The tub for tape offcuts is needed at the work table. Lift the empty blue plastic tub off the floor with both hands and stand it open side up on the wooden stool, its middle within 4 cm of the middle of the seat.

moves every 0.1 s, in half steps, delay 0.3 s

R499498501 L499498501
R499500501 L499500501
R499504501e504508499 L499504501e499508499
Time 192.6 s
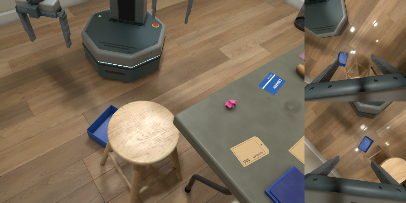C552 R417653436500600500598500482128e365589504 L530653483500600500598500482128e603615514

R500512503e504516499 L499512501e499516499
R500522503e503526500 L499520501e497526497
R499530501e503534500 L499528501e497534497
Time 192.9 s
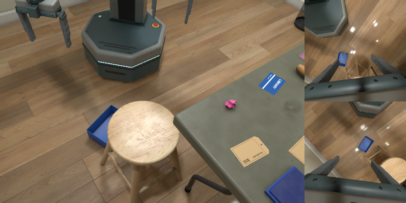C552 R417653436500600500598500482128e366589504 L530654483500600500598500482128e603615514

R499538501e503542500 L499538501e497542497
R499546501e503552500 L499546501e499550499
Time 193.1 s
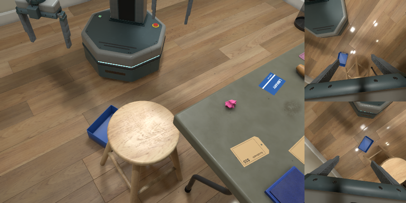C552 R417655436500600500598500482128e366591504 L530655483500600500598500482128e603616514

R499554501e503558500 L499554501e499556499
R499562501e503564500 L500562503e499562501
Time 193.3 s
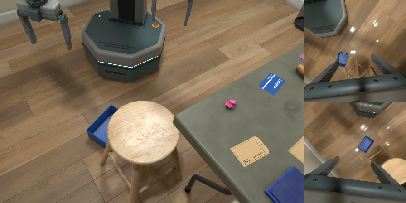C552 R417658436500600500598500482128e366594504 L530658483500600500598500482128e603619514

R499568501e503566500 L500568503e500564503
R499566501e503566500 L500566503e499564501
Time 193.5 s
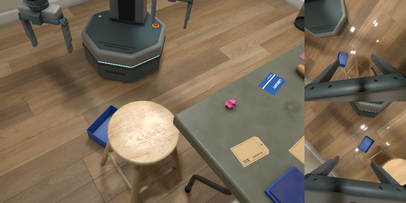C552 R417662436500600500598500482128e366598504 L530662483500600500598500482128e603623514

R500564503e503566500 L499562501e497564500
R500556503e503560500 L499556501e499560499
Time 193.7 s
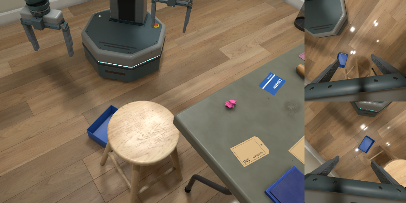C552 R417667436500600500598500482128e366603504 L530668483500600500598500482128e604628514

R500558503e503560500 L499556501e499560499
R499556501e503560500 L499556501e499560499
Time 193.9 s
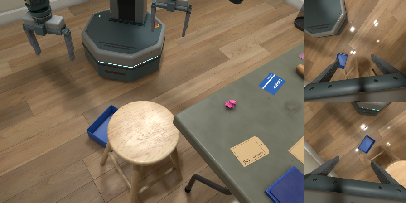C552 R417673436500600500598500482128e366608504 L530673483500600500598500482128e604633514

R499556501e503560500 L499556501e499560499
R499556501e504560499 L499556501e499560499
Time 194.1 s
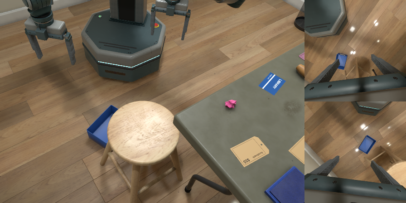C552 R417677436500600500598500482128e366612504 L530677483500600500598500482128e604638514

R499554501e504560499 L499554501e497560497
R499556501e504560499 L499556501e499560499
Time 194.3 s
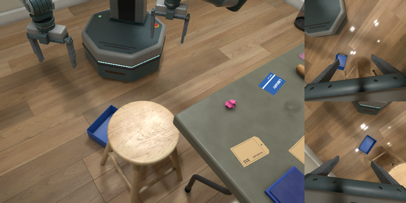C552 R417682436500600500598500482128e366617504 L530682483500600500598500482128e604642514

R499554501e504560499 L499554501e499560499
R499554501e503558500 L499554501e499558499
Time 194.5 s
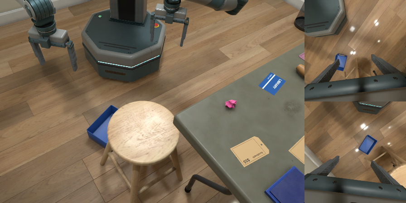C552 R417686436500600500598500482128e366621504 L530686483500600500598500482128e604647514

R499554501e503558500 L499552501e499558499
R499554501e503558500 L501552501e499558499
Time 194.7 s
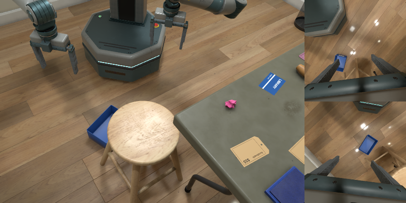C552 R417691436500600500598500482128e366626504 L530691483500600500598500482128e604651514

R499556501e503560500 L501556501e499560499
R500560503e504564499 L501560501e499564499
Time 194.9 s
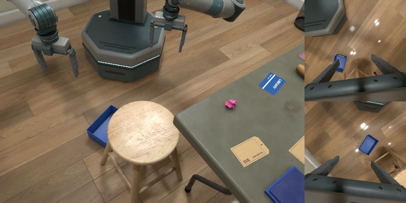C552 R417695436500600500598500482128e366630504 L530695483500600500598500482128e604656514

R501562501e504566499 L499562501e499566499
R501560501e504564499 L499560501e499564499
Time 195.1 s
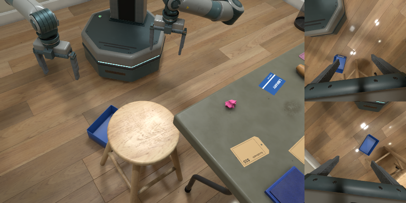C552 R417700436500600500598500482128e366635504 L530700483500600500598500482128e604660514

R500560500e503564500 L499560501e499564499
R499560501e503564500 L499560501e499564499
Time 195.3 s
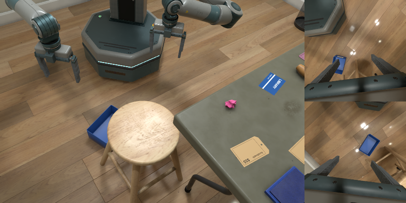C552 R417705436500600500598500482128e366640504 L530705483500600500598500482128e604665514

R499562501e503566500 L499562501e497564500
R499556501e503560500 L499556501e499560499
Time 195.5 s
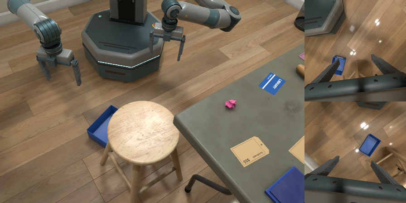C552 R417710436500600500598500482128e366645504 L530710483500600500598500482128e604670514

R499556501e503560500 L499554501e499560499
R499556501e503560500 L500554500e499560499
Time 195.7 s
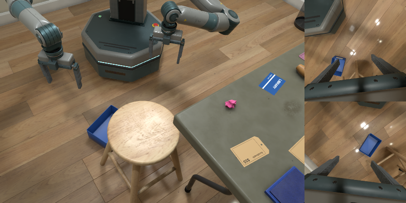C552 R417714436500600500598500482128e366649504 L530715483500600500598500482128e604675514

R499558501e503562500 L500556500e499560499
R499558501e503562500 L500558500e499560499
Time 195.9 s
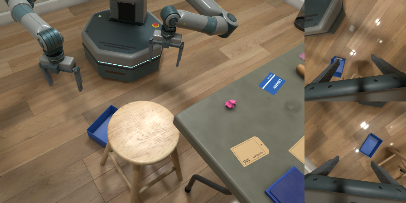C552 R417719436500600500598500482128e366654504 L530719483500600500598500482128e604679514

R499556501e503560500 L499556501e499560499
R500554500e503558500 L499554501e499558499
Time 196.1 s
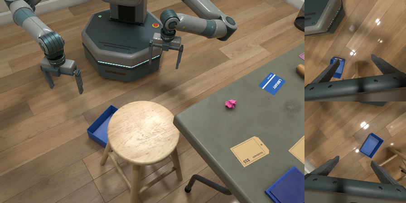C552 R417724436500600500598500482128e366659504 L530723483500600500598500482128e604684514

R500552500e503558500 L499552501e499558499
R501552501e503558500 L499554501e499558499
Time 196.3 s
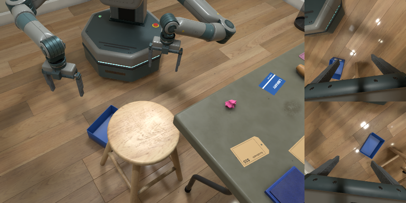C552 R417728436500600500598500482128e366663504 L530728483500600500598500482128e604688514

R500556503e503560500 L499556501e499560499
R500558503e501560499 L500558500e500560500
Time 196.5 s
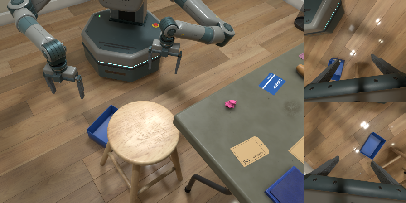C552 R417732436500600500598500482128e366667504 L530732483500600500598500482128e604693514

R499558501e501562499 L500558500e500562500
R500558500e503562500 L500558500e499562499
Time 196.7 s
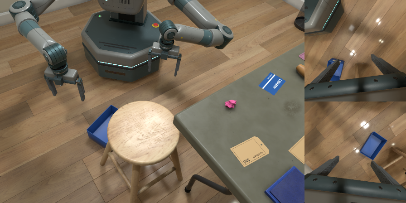C552 R417737436500600500598500482128e366672504 L530737483500600500598500482128e603697514

R500554500e503562500 L499554501e499562499
R500548500e501558499 L499548501e497558497
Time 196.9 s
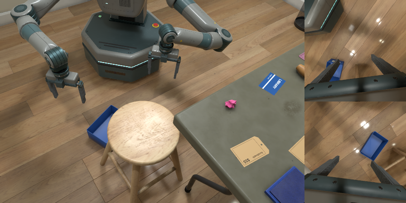C552 R417742436500600500598500482128e366677504 L530742483500600500598500482128e604702514

R499542501e501552499 L499540501e499552496
R499534501e501542499 L500532500e499542496
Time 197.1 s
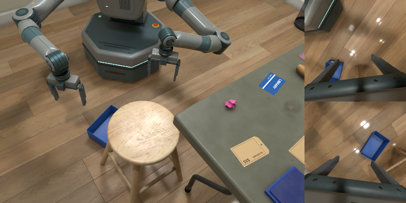C552 R417746436500600500598500482128e366681504 L530746483500600500598500482128e604707514

R499524501e501530499 L500524500e497530497
R499514501 Le499518499
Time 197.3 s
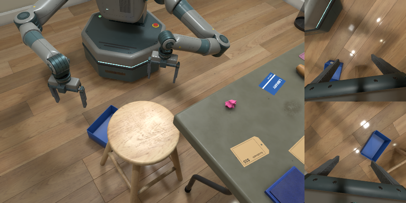C552 R417750436500600500598500482128e366685504 L530750483500600500598500482128e603711514

hold
hold
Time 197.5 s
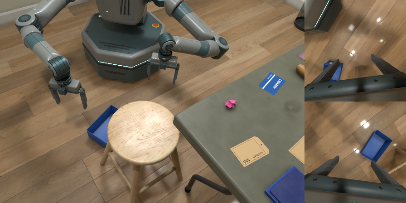C552 R417752436500600500598500482128e366688504 L530752483500600500598500482128e603714514

hold
hold
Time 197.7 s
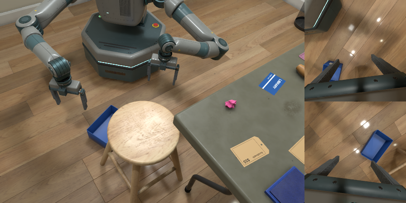C552 R417753436500600500598500482128e366689504 L530753483500600500598500482128e603714514

R506504508504508499500 L489504509501508499500e496496493
R513508518507516499495 L476508516504516499495e491488483
R522514529513528496500 L461514523507528499500e478486471
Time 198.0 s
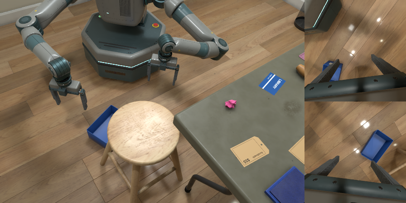C552 R417753436500600500598500482128e366689504 L530753483500600500598500482128e603714514

R527518535517536494494 L449520529508536497494e468488461
R532522536521542493500 L441524529510542496500e460490452
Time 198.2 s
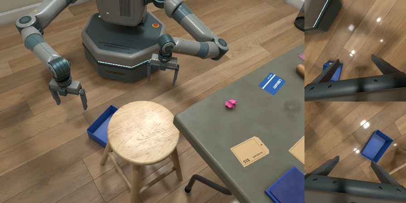C552 R417753437500600501598500480126e366689504 L529753483500600501598500480128e603714513

R534524534521544493494 L439526528510544496494e454490450
R536526529521546490500 L437528522510546496500e447490445
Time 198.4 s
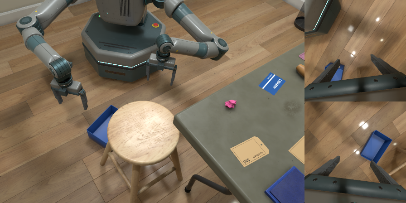C552 R419755439501600504596500473117e367691504 L526755485501600503596500473116e601713510

R536528526520546488493 L438528518511546494493e439488443
R536528521520546486500 L438530512511546494500e436488443
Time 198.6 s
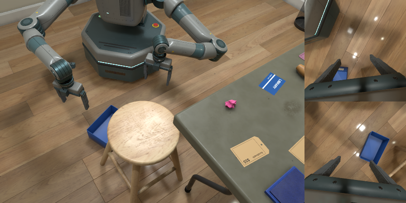C552 R421756442504599510593500462111e368693503 L522757488503600505593500462110e597712506

R536528515520546486494 L439530508510546493494e433484443
R534528508518546484500 L441532503510546493500e432482444
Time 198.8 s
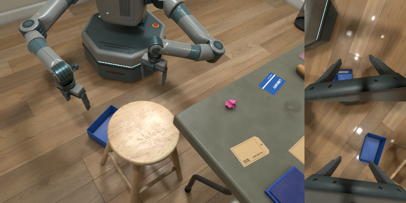C552 R424759444508599515587500451104e369695503 L517759489505600507587500451103e593711502

R533528504517546483495 L441532498508546491496e426480444
R531530500515546481500 L442532494508546491500e420474444
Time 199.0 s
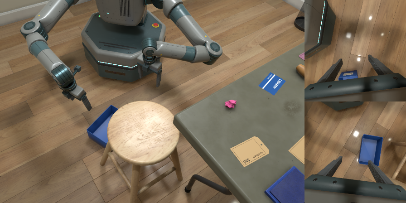C552 R427761445514597518580500440098e370698503 L512762490508599510580500440097e587710497

R532530495515548481497 L445532491507546490497e420474447
R531530491514548480500 L448534485506546491500e417468450
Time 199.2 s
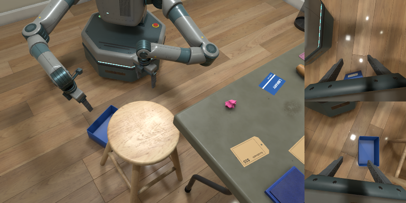C552 R430763446520596521572500431093e370700503 L507764490511599511572500431093e582708493

R530530487513548479500 L449534481506548491500e419470454
R528530483511546477500 L450534476504548490500e415466456
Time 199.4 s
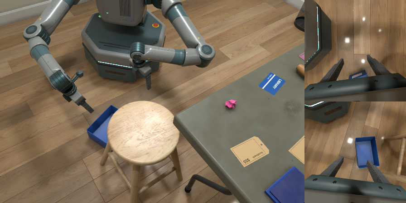C552 R432766446528594522563500422090e370704504 L503767490515598512563500422091e575706488

R527530479508546477500 L452534475504548490500e413468460
R527530476508546477500 L454534472503546489500e413478466
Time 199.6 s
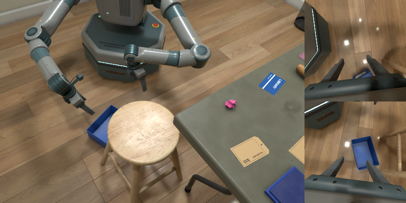C552 R435768445535591522552500415090e370707505 L499770489519597512552500415091e569703485

R525530471505548477500 L457534469503546489500
R522530469505548477500 L460534466503546489500
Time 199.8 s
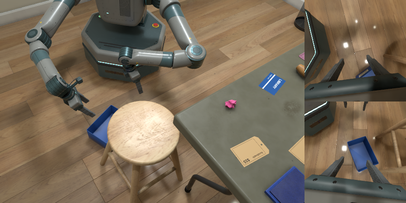C552 R437771444543588520541500409090e369711507 L495773487523597511541500409091e562701481

R519530466504548476500 L461534465501546487500
R519528463501546476500 L463534464500546489500
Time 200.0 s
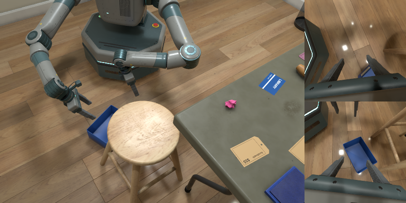C552 R439773442551585516529500404090e368714508 L491775485528596508529500404091e555699479

R518528462500546475500 L464534462500546489500
R517526460498546476500 L468534461497548489500
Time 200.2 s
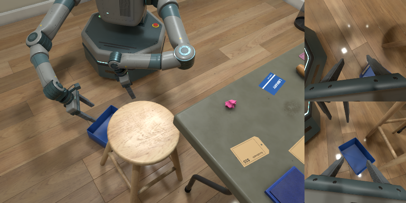C552 R441776439557581510517500401090e366718510 L488778482531595506517500401091e549700477

R514526457497548475500 L471532458497548489500
R509526456496548476500 L474532458497548489500
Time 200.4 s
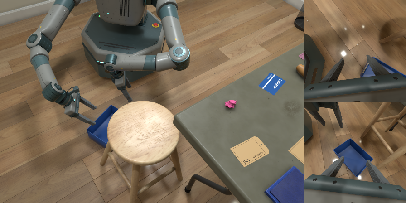C552 R442778436563577503504500400090e365722513 L485781479535594502504500400091e543701476

R508526457494548475500 L475532456497546489500
R507526456493546476500 L480532458497546489500
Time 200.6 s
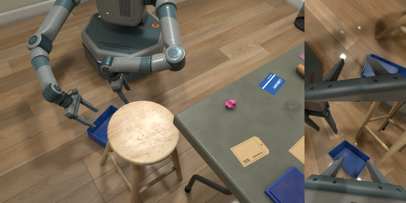C552 R444780433568573494492500400090e364726515 L483784476538592497491500400091e538702476

R504524456491546477500 L484530459494544489500
R501520459491542480500 L488526463494542492500
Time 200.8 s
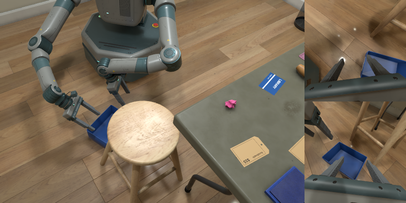C552 R445783430571568485479500402090e362730518 L481787473540591491479500402091e534702476

R500516466491536483500 L491522466494536492500
R498512473491530486500 L493516473496530493500
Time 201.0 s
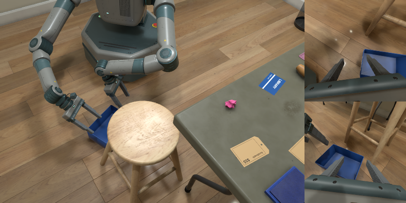C552 R445785426573563474467500406090e362735521 L479789470542590486467501406091e531703475

R498508479494524489500 L496512479496524496500
R498506487496516493500
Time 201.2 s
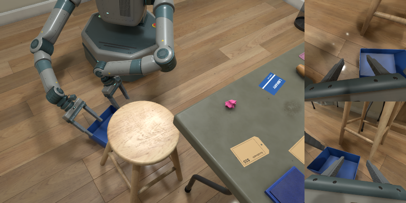C552 R445787423573559465456500410090e361738524 L478791467542588480456500410091e529703475

L500504494499508499500
hold
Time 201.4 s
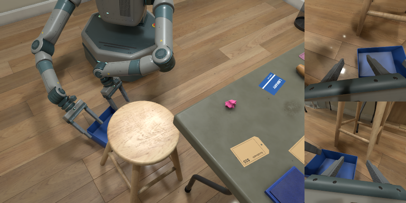C552 R445788421572556458449500414090e361740526 L478793464542587475449500414091e528703475

R500498500
L500498500
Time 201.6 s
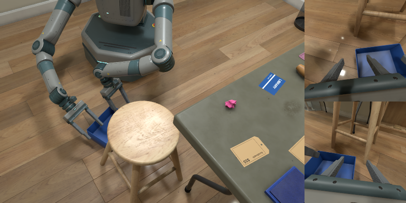C552 R445788420571554454446500416090e361741527 L477794463542587473446500416091e528703475

hold
hold
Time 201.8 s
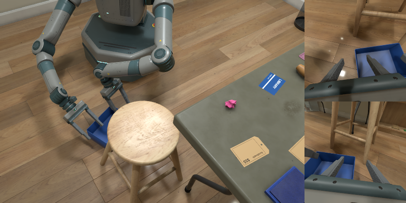C552 R445789419571553453445500417090e361741527 L477794463542587473445500416091e527703475

hold
hold
R500496500 L500496500
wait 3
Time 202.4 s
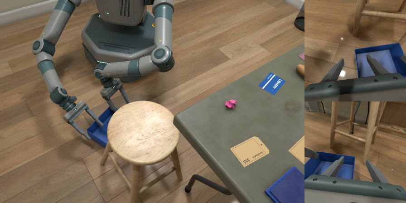C552 R445788419571553453445500417090e361741527 L477794463542587473445500416091e527703475

R499524501 L499524501
R496550501 L497550500e486528506
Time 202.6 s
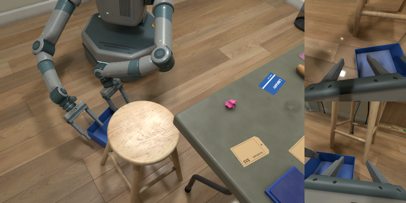C552 R445788419571553453445500417090e361741527 L477793463542587473445500416091e528703475

R496578501 L496578501
R499586501 L499588501
R499582501497500500500 L499582501
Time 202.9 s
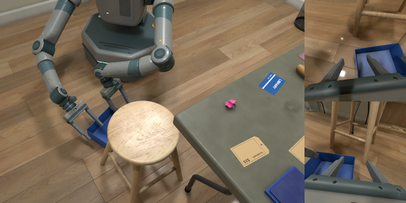C552 R445790419571553453445500417090e362742527 L477795463542587473445500416091e527704476

R499568501 L501570501
R499546501 L500544500
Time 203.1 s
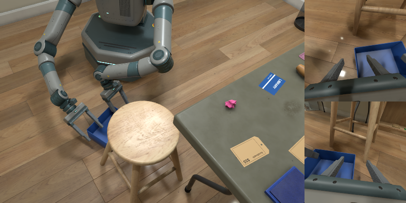C552 R444796419571553454445500417090e365746528 L477801463542587473445500416091e525708477

R500524500500500500500
hold
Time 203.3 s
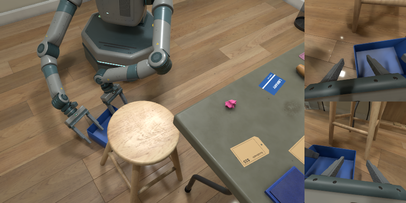C552 R444803419571553453445500416090e368748529 L477808463542587473445500416091e524712478

L500502500
hold
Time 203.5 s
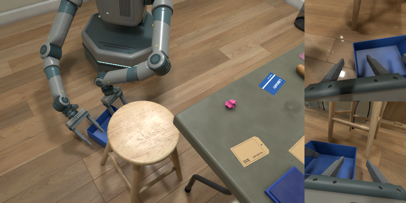C552 R444806419571553453445500416090e370750529 L477812463542587473445500416091e524714478

hold
R500496500500500500460 L500498500499500501460
